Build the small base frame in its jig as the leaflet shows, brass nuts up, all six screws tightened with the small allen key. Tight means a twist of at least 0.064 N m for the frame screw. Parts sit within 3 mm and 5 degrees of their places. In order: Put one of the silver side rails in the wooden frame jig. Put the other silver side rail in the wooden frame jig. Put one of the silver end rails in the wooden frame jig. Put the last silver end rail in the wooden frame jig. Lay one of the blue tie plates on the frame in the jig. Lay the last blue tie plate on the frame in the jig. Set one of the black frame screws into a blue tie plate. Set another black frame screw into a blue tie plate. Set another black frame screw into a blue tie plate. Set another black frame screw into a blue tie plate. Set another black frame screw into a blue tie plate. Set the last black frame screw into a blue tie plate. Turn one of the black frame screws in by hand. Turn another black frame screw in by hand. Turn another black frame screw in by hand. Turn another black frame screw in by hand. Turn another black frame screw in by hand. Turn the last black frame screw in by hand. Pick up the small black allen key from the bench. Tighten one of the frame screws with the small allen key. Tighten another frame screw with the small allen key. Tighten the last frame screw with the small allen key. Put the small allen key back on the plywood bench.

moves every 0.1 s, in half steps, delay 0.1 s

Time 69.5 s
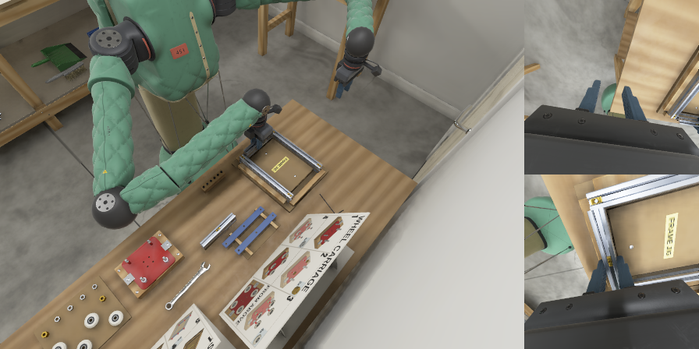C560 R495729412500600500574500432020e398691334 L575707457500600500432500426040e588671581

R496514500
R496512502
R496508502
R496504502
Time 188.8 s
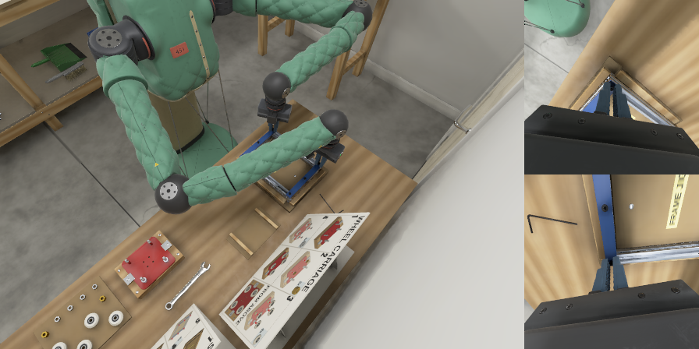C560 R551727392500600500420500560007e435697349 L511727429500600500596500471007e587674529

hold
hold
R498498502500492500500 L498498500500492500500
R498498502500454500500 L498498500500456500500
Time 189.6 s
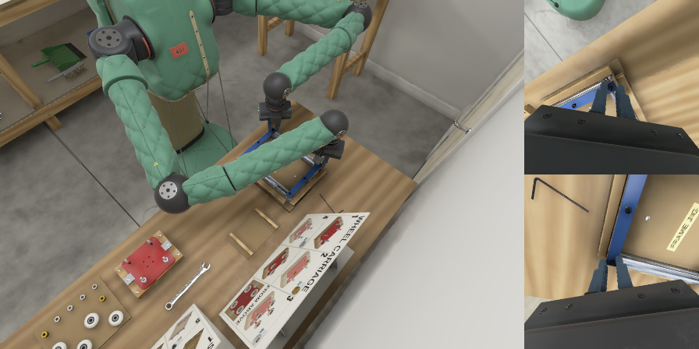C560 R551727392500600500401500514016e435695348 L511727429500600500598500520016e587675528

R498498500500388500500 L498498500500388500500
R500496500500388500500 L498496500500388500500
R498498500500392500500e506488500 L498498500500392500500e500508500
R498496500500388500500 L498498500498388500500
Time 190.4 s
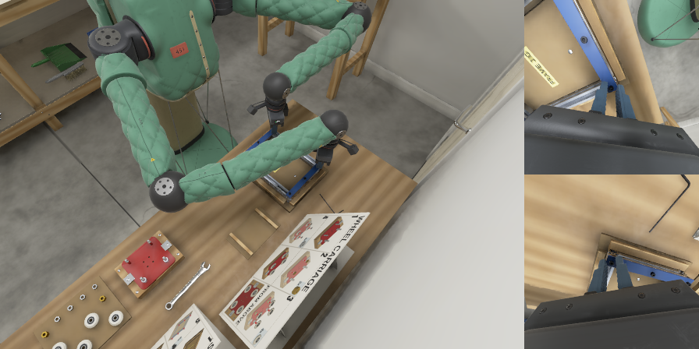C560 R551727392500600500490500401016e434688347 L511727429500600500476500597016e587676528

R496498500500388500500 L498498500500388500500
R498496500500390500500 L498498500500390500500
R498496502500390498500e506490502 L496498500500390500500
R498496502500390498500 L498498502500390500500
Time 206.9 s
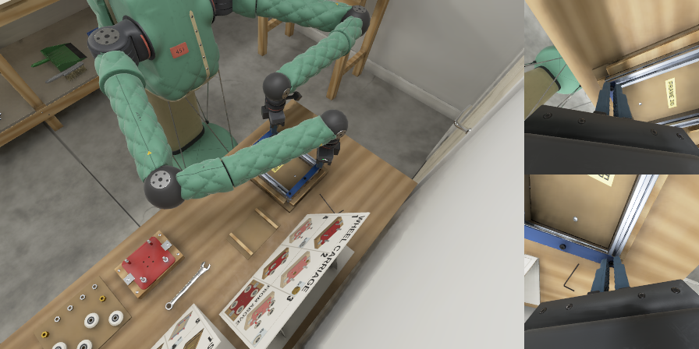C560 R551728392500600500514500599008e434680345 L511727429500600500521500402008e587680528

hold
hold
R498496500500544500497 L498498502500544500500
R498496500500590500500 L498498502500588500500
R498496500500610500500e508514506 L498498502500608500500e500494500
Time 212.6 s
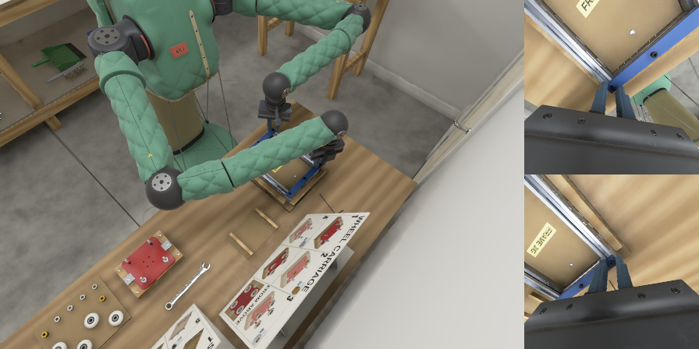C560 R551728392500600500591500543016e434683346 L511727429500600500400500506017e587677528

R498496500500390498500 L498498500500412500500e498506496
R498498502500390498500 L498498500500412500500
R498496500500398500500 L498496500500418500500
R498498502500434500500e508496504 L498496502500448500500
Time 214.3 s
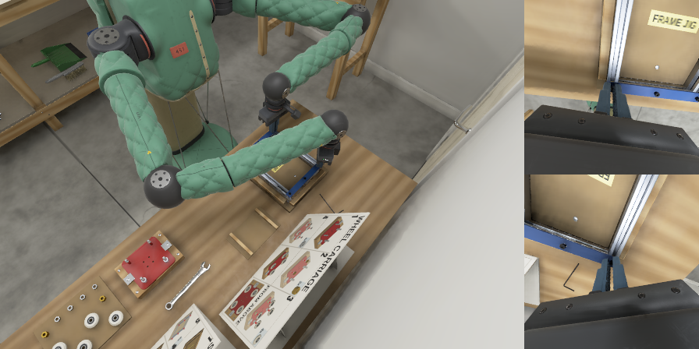C560 R551727392500600500513500599007e434679346 L511727429500600500426500433007e587679528

R498498500500608500500 L498498502500588500500
R498496500500608500500 L498498502500590500500
R498498500500608500500e508512506 L498498502500588500500
R498498500500610500500 L498498502500590500500
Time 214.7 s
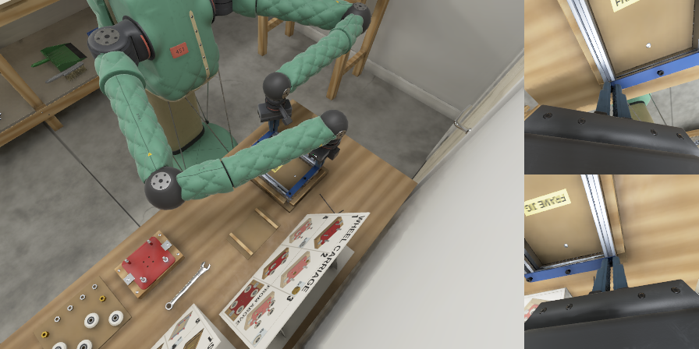C560 R551727392500600500574500567007e434682346 L511727429500600500401500484007e587677529

R498496500500610500500 L498498502500590500500
R498496500500610500500 L498498502500590500500
R498496500500610500500e508512506 L498498502500590498500
R498498500500608500500 L498498502500590498500
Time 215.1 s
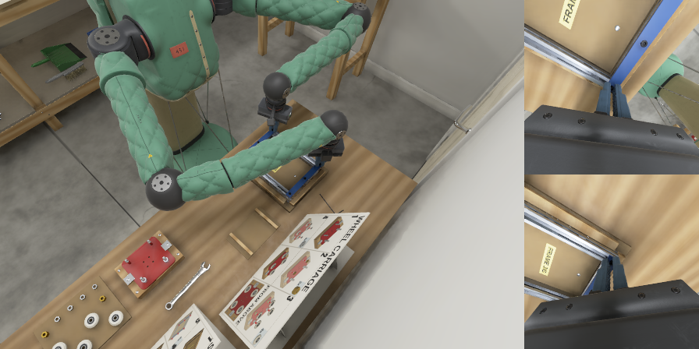C560 R551727392500600500600500492007e434684346 L511727429499600499412500548007e587677529

R498496500500610500500 L496498502502592500500e500496496
R498496500500610500500 L498498502502590500500
R498496500500608500500e512510507 L498498502500588500500
R498498500500608500500 L498498502500588500500
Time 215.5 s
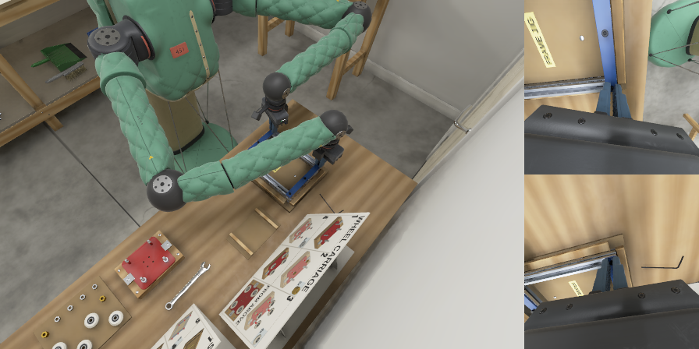C560 R551727392500600500564500423007e434686346 L511727429500600500460500592007e587676529

R498496502500610500500 L498498502500590500500
R498496500500612500500 L496498502502592500500
R498496500500608500500e510514507 L498498502502588500500
R498498500500610500500 L498498502500590500500
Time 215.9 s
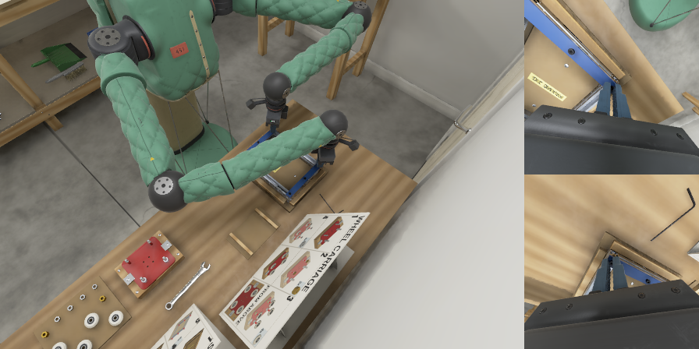C560 R551727392500600500490500400007e434688347 L511727429500600500524501597007e587676529

R498496502500608500500 L498498502500588500500e498498496
R498496502500610500500 L498498502500590498500
R498496500500608500500 L498498502500588498500
R498498500500604500500e506518506 L498498502500584500500
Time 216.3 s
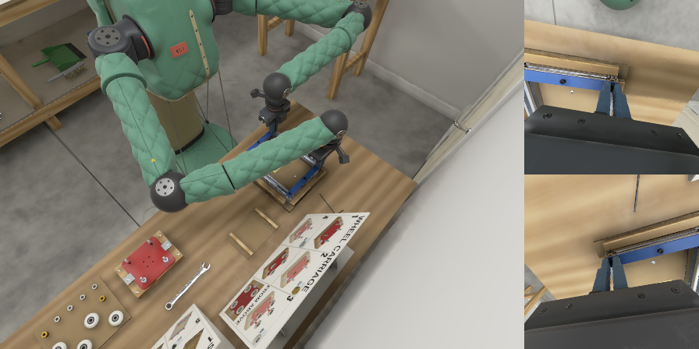C560 R551727392500600500422500437007e435690347 L511727429500600499578500563007e587675529

R498498500500568500500 L498498502502556500500
R498496502
hold
hold
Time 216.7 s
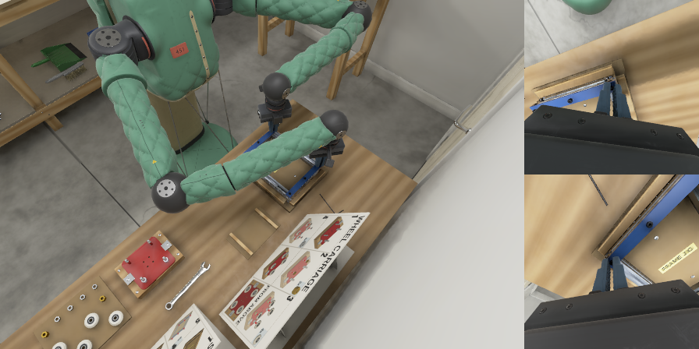C560 R551728392500600500402500482007e435692348 L511727429500600500596500526007e587675528

R498496502500500498509 L498498502500500500509
hold
R498496500500500500500
hold
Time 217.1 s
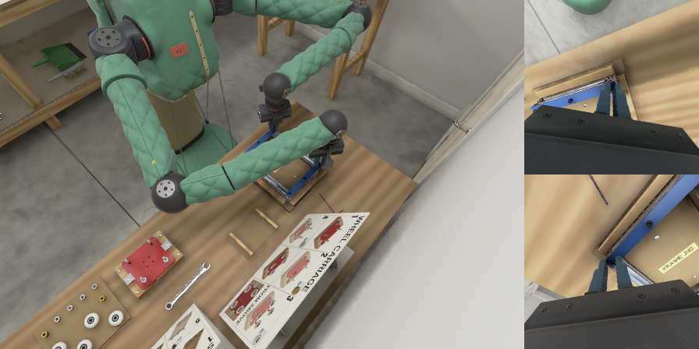C560 R551727392500600500402500482016e435692347 L511728429500600500597500526015e587675529

hold
hold
L496494500
R496492502 L496490500
R496484500500498500500 L498484500500496500500
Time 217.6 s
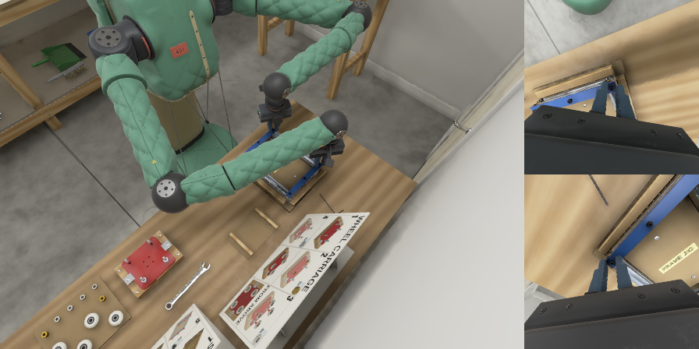C560 R551727392500600500402500482016e435692348 L511727429500600500596500526016e587675529

R498476500500492500500 L498478500500490500500
R496474498500478500500 L496476498500474500500
R492478496500456500500 L492478494500454500500e497490488
R489484491500434500500 L490484493500432500500e497490486
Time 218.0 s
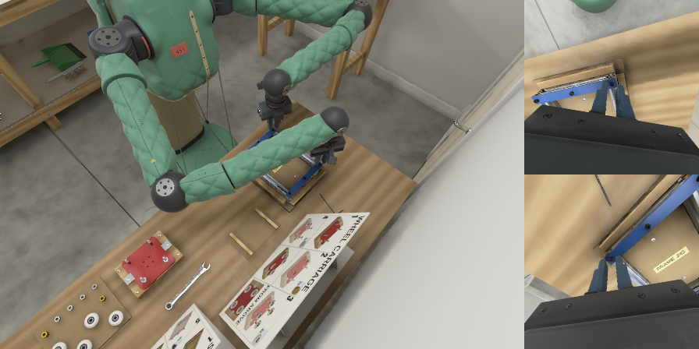C560 R551723392500600500404500470016e435690347 L510723429500600500592500539016e587673528

R487488487500414500500e492490494 L487490491500410500500
R485492487500402500500e492486494 L487494489500398500500
R485492487500396500500 L487494489500392500500
R483498489500398500500 L485498491500394500500
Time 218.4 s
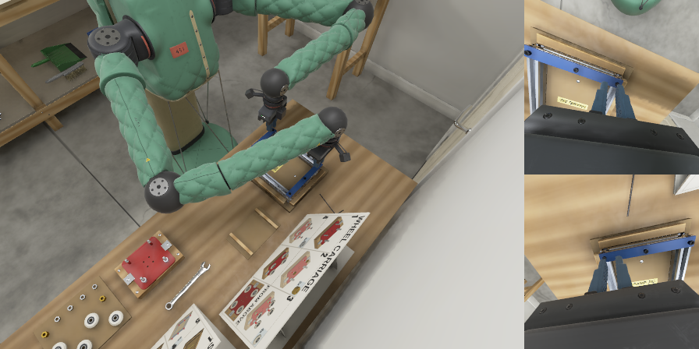C560 R548722389500600500441500420016e432687345 L508722427500600500549500587016e586670525

R485494487500394500500 L487494489500390500500
R485494487500396500500e490494495 L487494487500392500500
R485494487500394500500e492488494 L487496489500390500500
R485494487500394500500 L487496489500392500500
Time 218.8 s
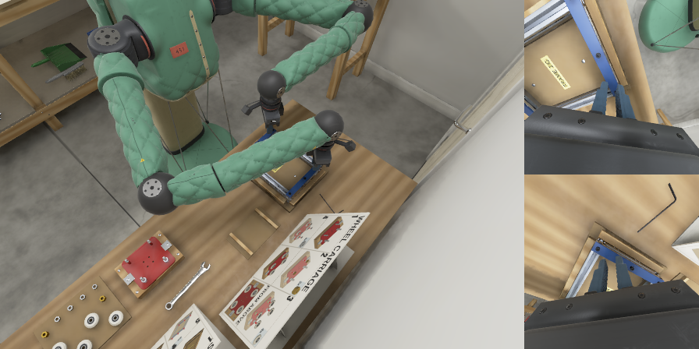C560 R545721386500600500513500401016e428685343 L506721424500600500472500596016e585670521

R485496487500396500500 L487496489500392500500
R485500487500396500500 L487496489500392500500
R485500487498396500500e492496496 L487498491500392500500e497502484
R485500487498396500500e492496496 L487498491500392500500e495500484
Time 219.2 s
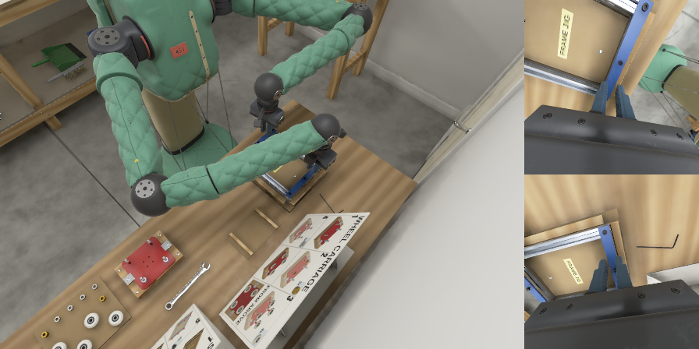C560 R543721383500600500578500438016e425683342 L504721421500600500412500547016e584671518

R485498487500394500500e492496496 L487498491500392500500e497504482
R485498489500396500500e492500496 L487500491500392500500e495506482
R487498489500394500500e492498496 L487498489500390498500
R487500489500398500500e496500498 L487498489500390498500
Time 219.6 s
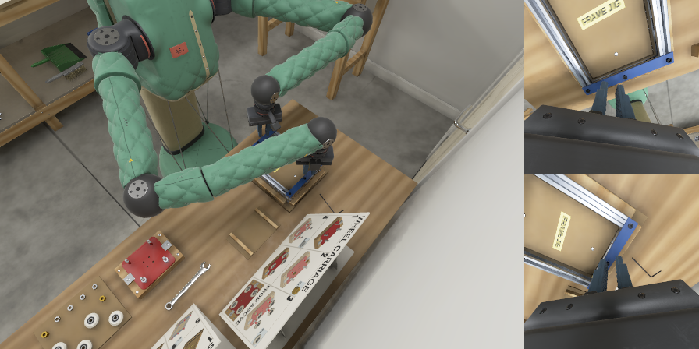C560 R540722380500600500600500510016e421681340 L501722419500600500405500470016e583670514

R487500489500406500500e494504498 L487498491500392500500
R489500491500422500500e494504498 L487500491500392500500
R492502494500446500500 L489500491500394500500
R496504498500468500500 L489500491500396500500
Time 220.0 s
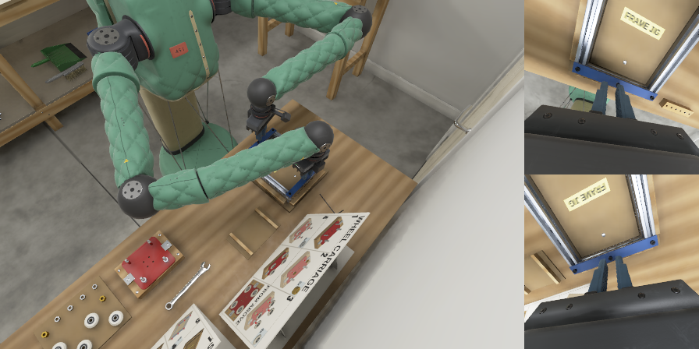C560 R538722377500600500575500566016e418680339 L499722416500600500454500411016e582669511

R498506500500486500500 L490500493500402500500
R500504502 L490502495500416500500
R498502502 L492504496500440500500
L496504498500464500500
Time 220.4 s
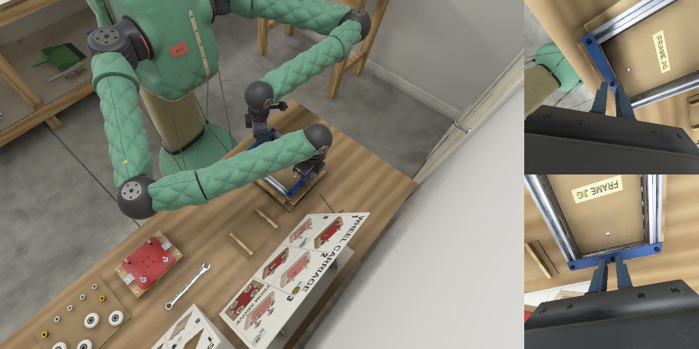C560 R537724377500600500568500574016e418681339 L497723414500600500518500402016e581669508

L498506500498484500500
R500496504
L500502504
L500500502500500500500
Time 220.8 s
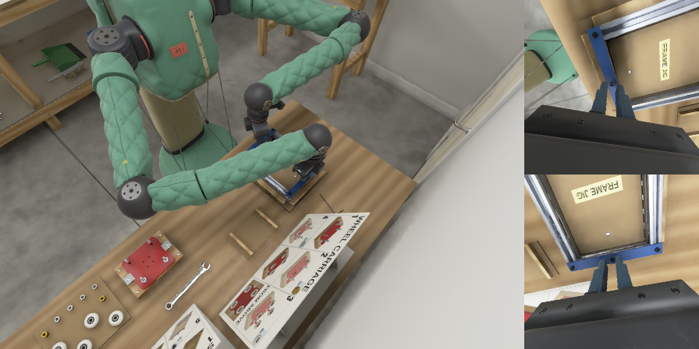C560 R537724377500600500568500573016e417681339 L496724414500600500529500404016e581671507

hold
hold
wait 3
R500498504 L500496504
L500498506
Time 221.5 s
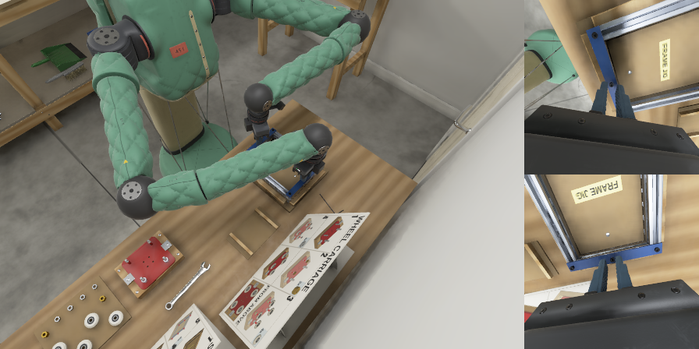C560 R537724377500600500568500573016e417681339 L496724414500600500529500404016e581671507

R500496504 L500498504
hold
hold
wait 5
R500502502500506500500 L500500504500492500500
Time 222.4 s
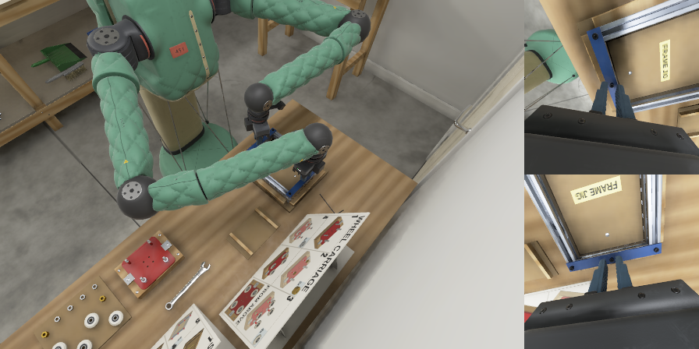C560 R537724377500600500568500573016e418681339 L497724414500600500529500404016e581671507

R500506502500510500500 L500504504500486500500
R500508502498508500500 L500508502500490500500
R500506504 L500508502
R500506504 L500506502
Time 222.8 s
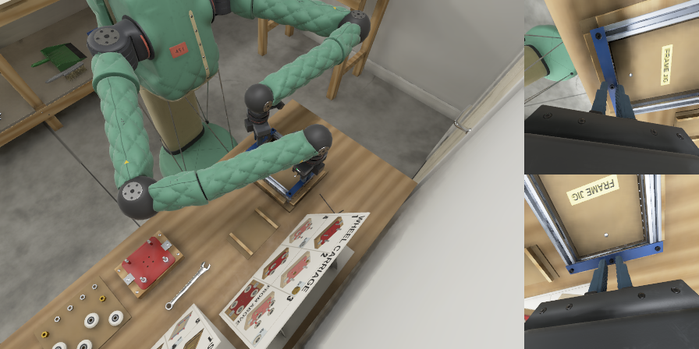C560 R537726377500600500571500570016e418682339 L497726414500600500535500407016e581672507

L500504502
R498500502
hold
R500498502500500500491 L498496502500500500491
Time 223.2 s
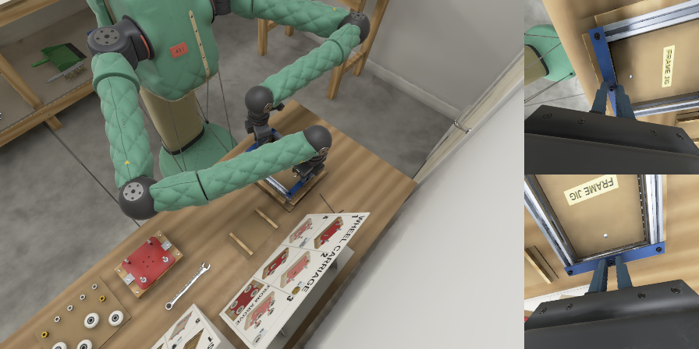C560 R537727377500600500572500570016e418682339 L497727414500600500536500407016e581672508

hold
hold
R498496504
hold
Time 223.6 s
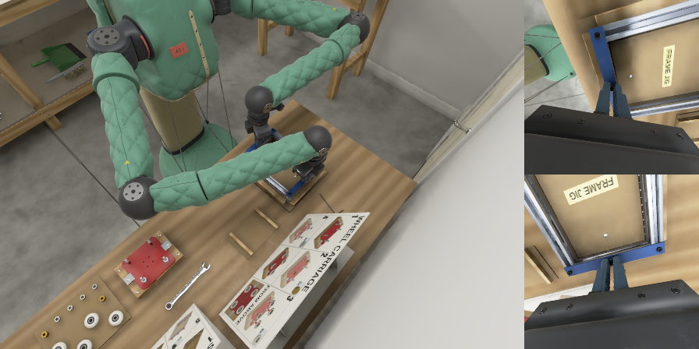C560 R538727377500600500572500570007e418683339 L497727414500600500536500407008e581672507

L498498504500500500497
R500496502500500500497
hold
hold
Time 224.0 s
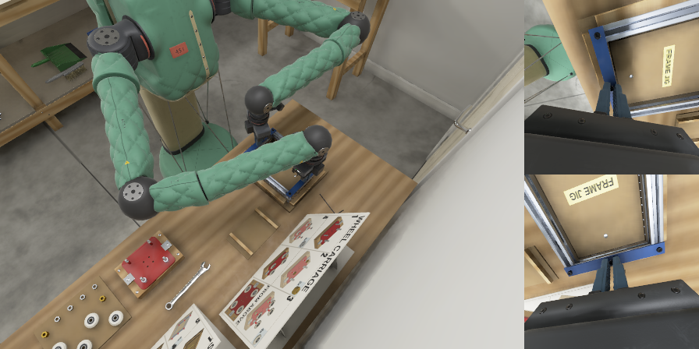C560 R537727377500600500572500570007e418683339 L497727414500600500536500407007e581672507

hold
R498496504500536498500 L500498504500542500500
R498496504500574498500 L500498502500586500500e500502500
R500496502500588500500 L498498502500604500500
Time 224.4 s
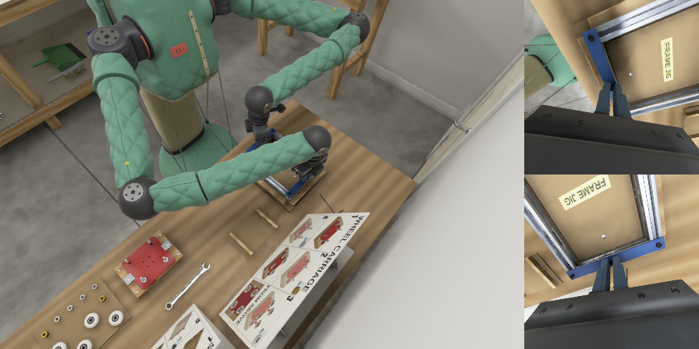C560 R537727377500600500583500557007e418683339 L497727414500600500516500401007e581672507

R500496502500590500500e512510505 L498498502500608500500
R500498502500592500500 L498498504500608500500
R500496504500592500500 L500498504500608500500
R500496504500590500500e510512505 L500498504500608500500e502502500
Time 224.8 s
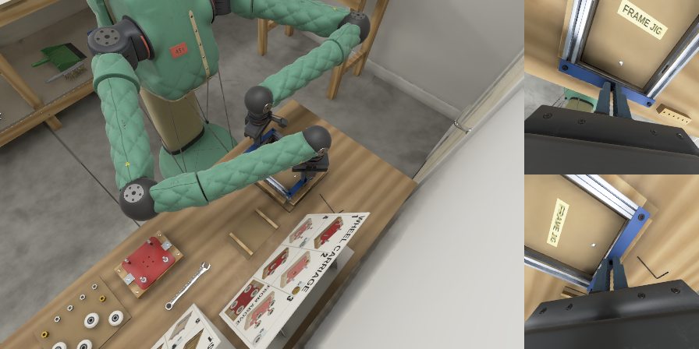C560 R537727377500600500600500494007e418685339 L497727414500600500443500418007e581672507

R500496504500592500500 L500498504500608500500
R500496502500590500500 L498498504500606500500
R500496502500590500500e506512504 L498498504500608500500
R500496502500590500500 L500498504500606500500
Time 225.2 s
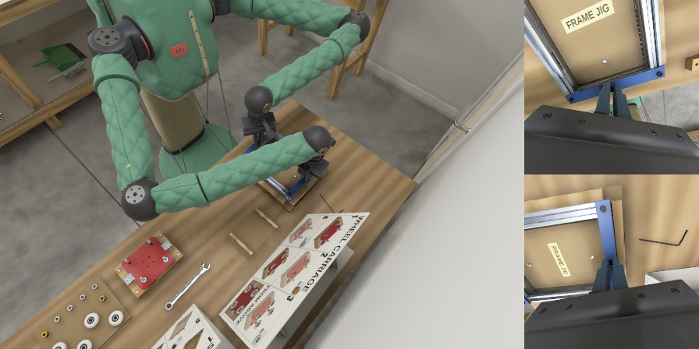C560 R537727377500600500575500434007e418686339 L497727414500600500402500482007e581671507

R500496502500592500500 L500498504500608500500e502502504
R500498502500592500500 L500498504500608500500
R500498502500590500500 L498498502500608500500
R500496502500592500500e506512504 L498498502500608500500
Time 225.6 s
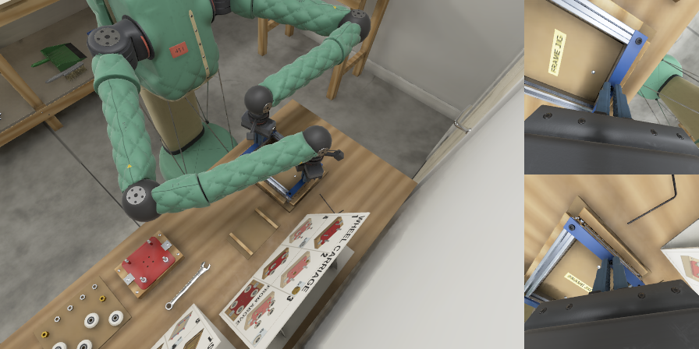C560 R537727377500600500519500402007e418688340 L497727414500600500418501557007e581671507

R500496502498592500500 L498498502500608500500
R500496502498592500500 L500498502500608500500
R500496502500590498500 L500498502500606500500
R500498502500590498500 L500498502500606500500e500500500
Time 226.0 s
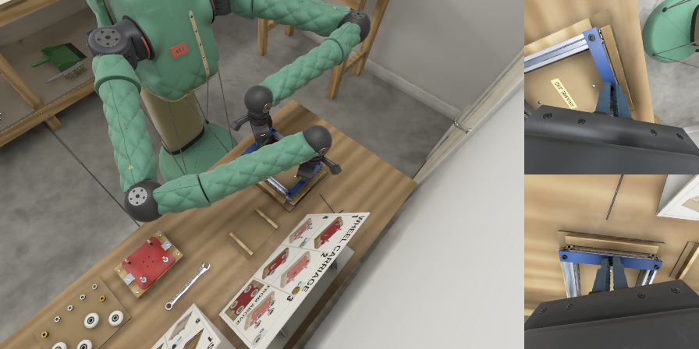C560 R537727377500600500454500411007e419690340 L497727414500600500482501598007e581671507

R500498500500592500500e510510505 L498498502500608500500
R500496500500590500500 L498498502500608500500
R500496500498590500500 L500498502500608500500
R498496500498592500500 L500498502500608500500
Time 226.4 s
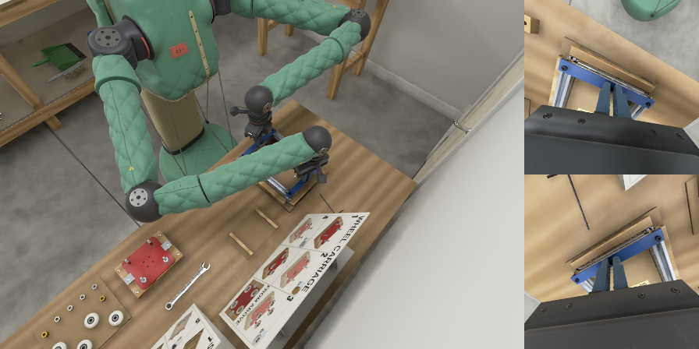C560 R538727377500600500409500458007e419692340 L497727414500600499557500582007e581670508

R500496502500592500500 L500498502500608500500
R500496502500590498500e506516506 L498498502500608500500
R500496502500590498500 L498498502500608498500
R498496502500592500500 L498498502500608498500
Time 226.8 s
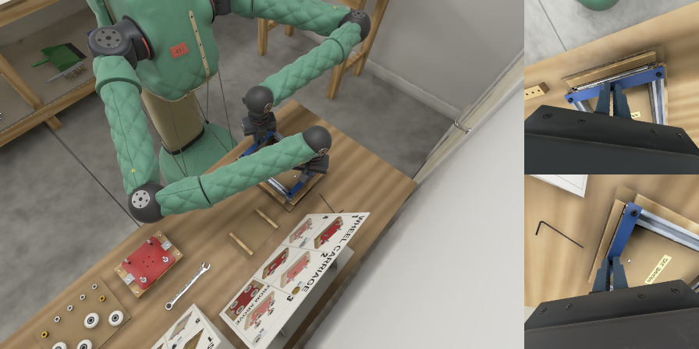C560 R538727377500600500403500523007e419695341 L497727414500600500598500518007e581671508

R498496502500586500500 L498498502500600500500
R498498502498554500500e510508505 L500498502500564500500e500502500
R498496502498520500509 L498498502500524500509
hold
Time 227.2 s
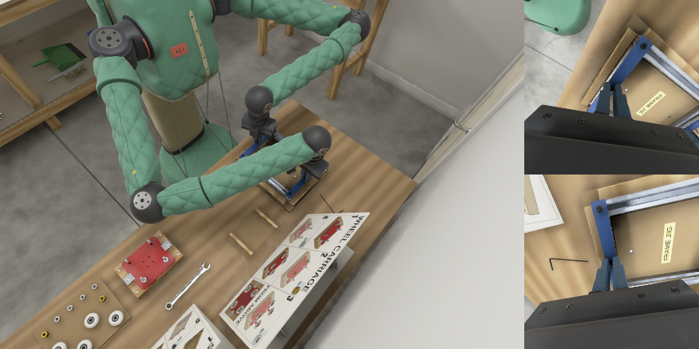C560 R538727377500600500425500566007e419698342 L497727414500600500592500462007e581670508

hold
hold
R500498502500492500500 L500498504500492500500
R500498504500456500500 L500498504500456500500
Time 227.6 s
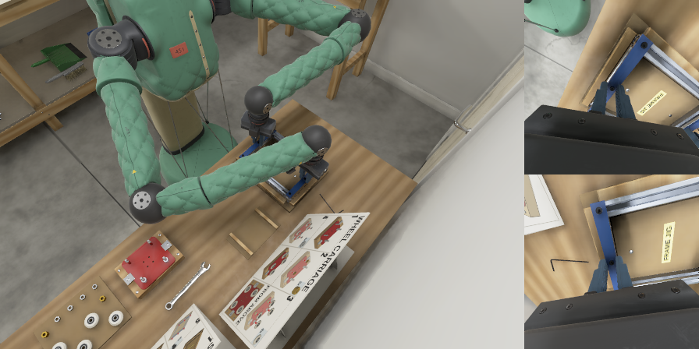C560 R537727377500600500425500566016e419697342 L497727414500600500593500462016e581670507

R500498504500414500500 L500496502500416500500
R500496502500394500500e506486500 L500496502500396500500
R498496502500390500500 L498498502500390500500
R498496502500392500500 L498498502500390500500
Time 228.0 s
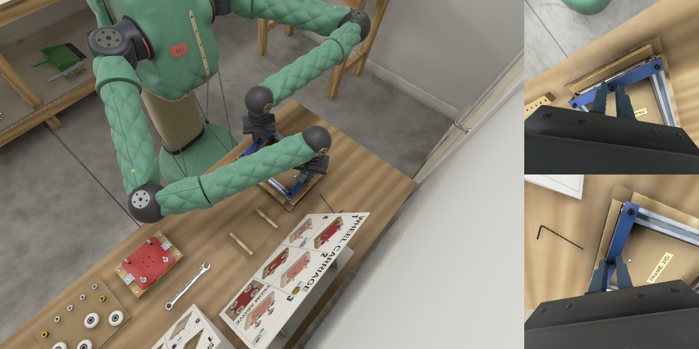C560 R538727377500600500401500511016e419695341 L497727414500600500598500521016e581671507

R498498502500388500500e506488500 L498496502500388500500e500504500
R500496502500388500500 L500496502500388500500
R500496502500392500500 L500496502500390500500
R500496502500390500500 L500498502500390500500
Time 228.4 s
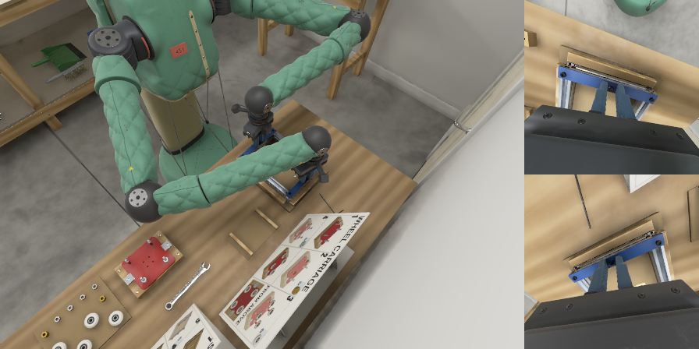C560 R537727377500600500423500436016e418692340 L497727414500600500552500585016e581670507

R500496502500388500500e508490502 L500498502500388500500
R498496502498388500500 L498498502500388500500
R498496502498390500500 L498496502500390500500e500504500
R500498504500388500500 L498496502500388498500
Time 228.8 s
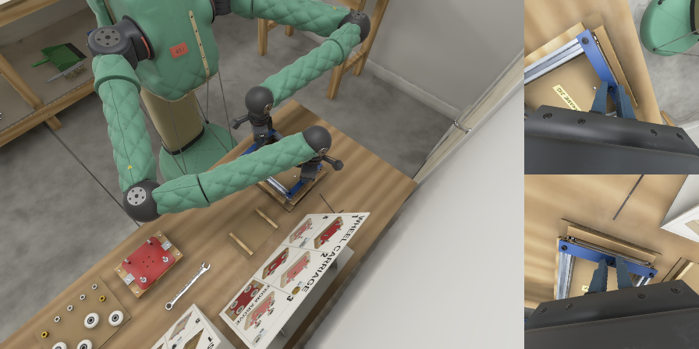C560 R537727377500600500493500400016e418689340 L497727414500600500474500597016e581671507

R500496504500390500500e508492502 L500496502500390498500
R500496502500390500500 L500498504498390500500
R498496502500392500500 L500498504498392500500
R500498504500390500500e506496502 L498498502500390500500e498504502
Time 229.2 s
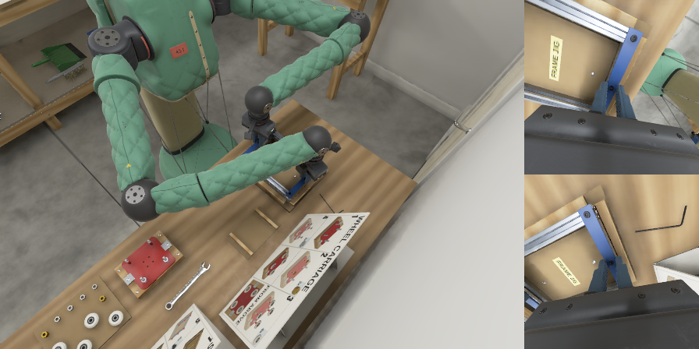C560 R537727377500600500567500426016e418687339 L497727414500600500413500549016e581671508

R500498504500388500500 L498498502500388500500
R500496502498390500500 L498496502500390500500
R498496502498392500500e506494502 L500498502500392500500
R500496502500392500500 L500496502500392500500
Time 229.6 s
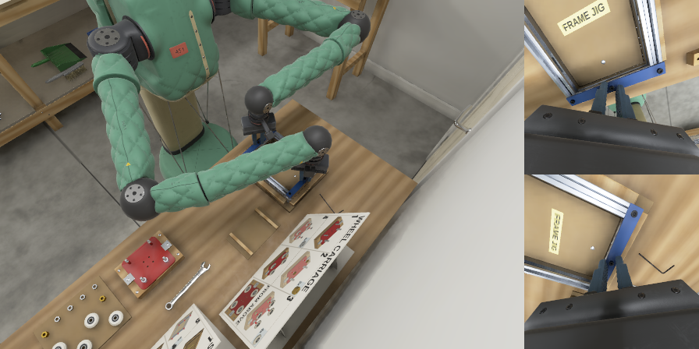C560 R537727377500600500600500497016e418685339 L497727414500600500404500471016e581672508

R500496502500388500500 L500496502500388500500
R498498504500390500500e506498502 L498498502500390500500e498504500
R498496502500390500500 L498498502500390500500
R498496502500390500500 L498496502500390500500
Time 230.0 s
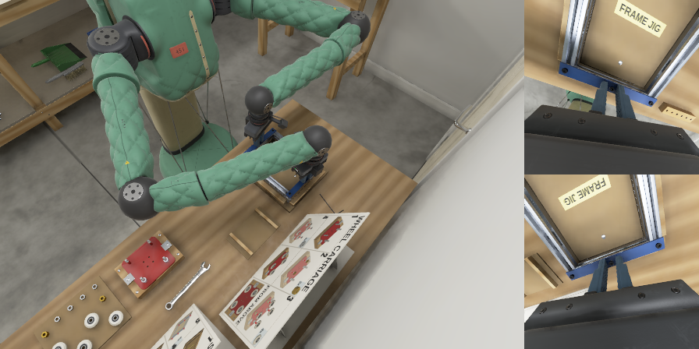C560 R537727377500600500571500570016e418683339 L497727414500600500456500410016e581672508

R500498504500398500500e510498503 L500496502500398500500
R500498504500434500500 L500498502500434500500
R500496502
R500496502500496500500 L498498502500496500500
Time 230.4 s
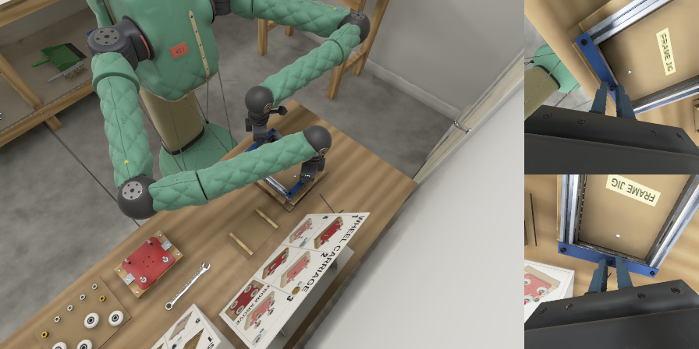C560 R537727377500600500520500598016e418681339 L497727414500600500513500401016e581672508

hold
R500496502500500500490 L498496502500500500490
hold
hold
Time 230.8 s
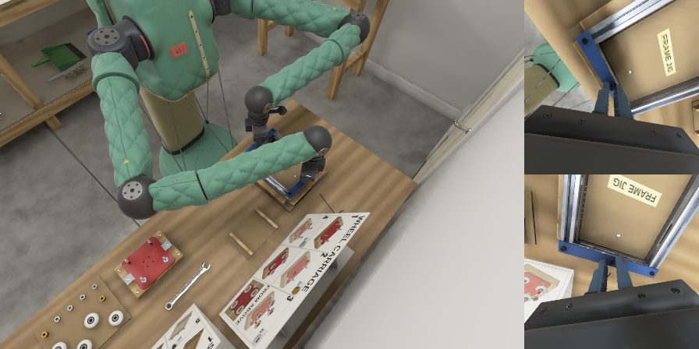C560 R538727377500600500519500598016e418681339 L497727414500600500513500401008e581672507

hold
hold
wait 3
R498498504500546500500 L500498504500546500500
R498498504500590500500 L500498504500590500500
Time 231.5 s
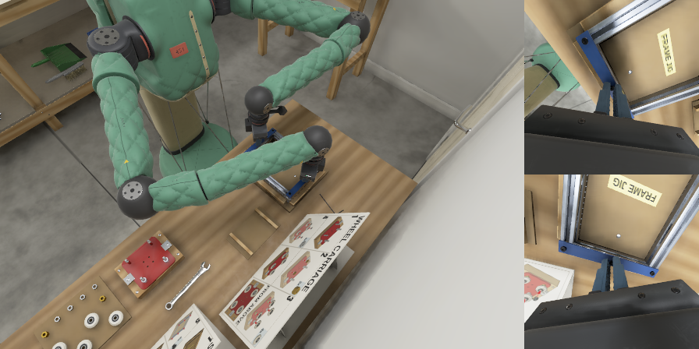C560 R538727377500600500522500598007e418681339 L497727414500600500511500401008e581672507

R498498502500610500500e508512504 L500498502500610500500e498502502
R500498502500610500500 L500498502500610500500
R500498504500612500500 L500498502498612500500
R500498504500610500500 L500498502498610500500
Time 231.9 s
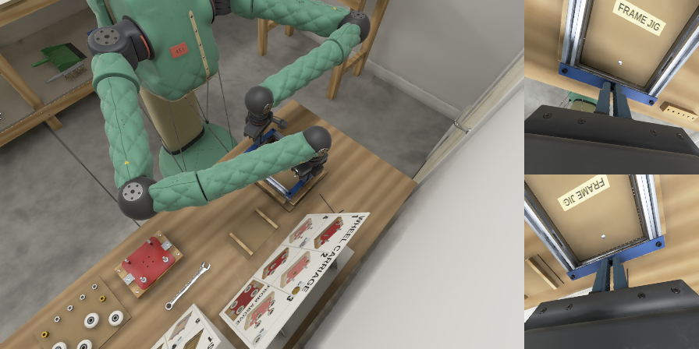C560 R537727377500600500585500553007e417683339 L497727414500600500436500423008e581672507

R500498504500608500500e510514505 L500498502500608500500
R498498504500612500500 L498498502500612500500
R498498502500610500500 L498498502498610500500e498500498
R500498502500610500500 L498498502498610500500
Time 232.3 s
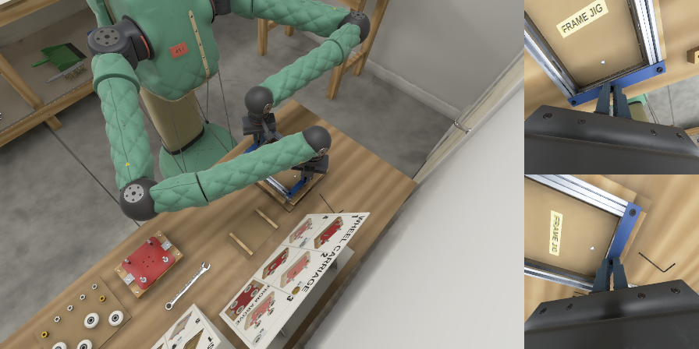C560 R537727377500600500597500476007e418685339 L497727414500600500400500492008e581672507

R500498502500612500500e512510505 L498498502500612500500
R500498504500608500500 L500498502500608500500
R500498502500608500500 L500498502500608500500
R500498502500610500500 L498498504500610500500e500500500
